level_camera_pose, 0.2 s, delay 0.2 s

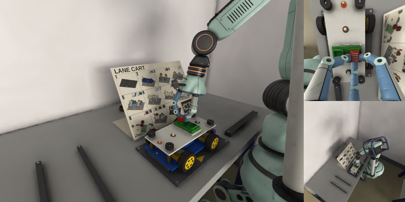R 118 251 483, -19 97 -13, -14 11 98, 10, tips 0 -15 145, 14 10 145, -6 3 141. Base. Camera 360, 0 37 93, 100 0 0
R530563371481597487486511598010t500500500i500500500m500500500 B500500500

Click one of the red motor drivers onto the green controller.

R530562371481597487487511599018t500525485i469479475m522487481
